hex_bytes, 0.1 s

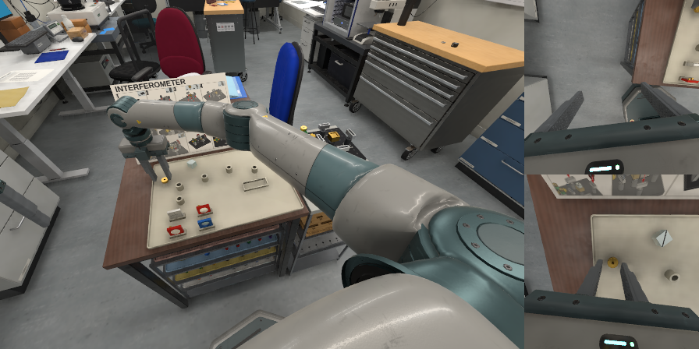R -364 556 493, 0 100 0, 99 0 15, 40. L -539 401 191, 0 100 0, 87 0 50, 128. Camera 1338, 0 74 67, 100 0 0

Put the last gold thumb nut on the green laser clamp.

80280A802800800800AF4800800800800800800000
